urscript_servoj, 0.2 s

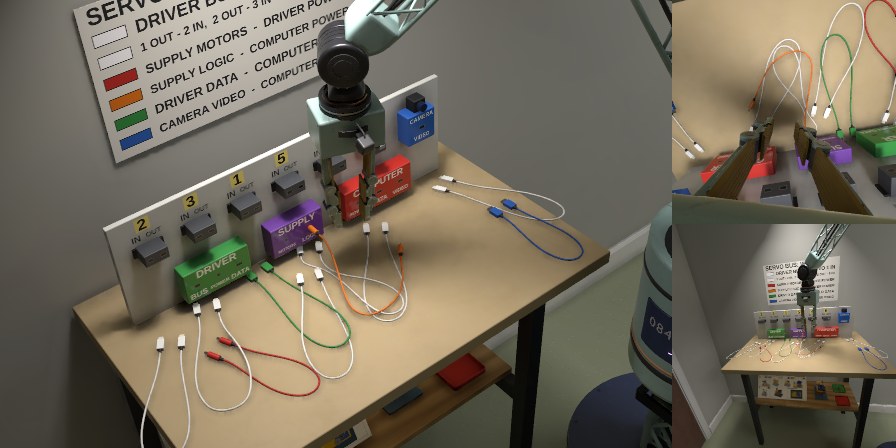R joints 38 25 110 -4 44 74, 566 -435 122, -1 -5 -100, 95 -32 1, 42. Torso joints 61. Base. Camera 1314 684 1198, -41 -65 -64, -81 59 -8
servoj([0.6593, 0.4349, 1.9163, -0.0674, 0.7634, 1.2845])
rq_move(194)
set_torso([0.061])
set_base([0.000, 0.000, 0.0000])

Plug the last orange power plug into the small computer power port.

servoj([0.6620, 0.3948, 1.9909, -0.0784, 0.7490, 1.4477])
set_base([0.000, 0.000, -0.0003])
